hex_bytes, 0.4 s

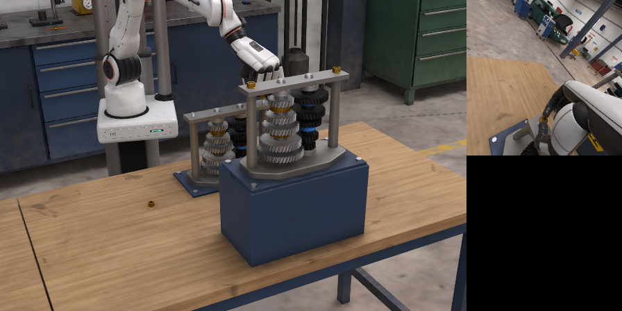R 76 641 1764, -1 100 0, 87 1 -49, 4, tips 25 48 154, 26 82 156, 9 63 92, -15 60 82, -30 58 74. Base. Camera 1676, -1 43 91, 100 2 0

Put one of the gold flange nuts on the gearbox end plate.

7FC7E882D7EC7F77FEFFF800800800800800800800800800800800800800800800800800800
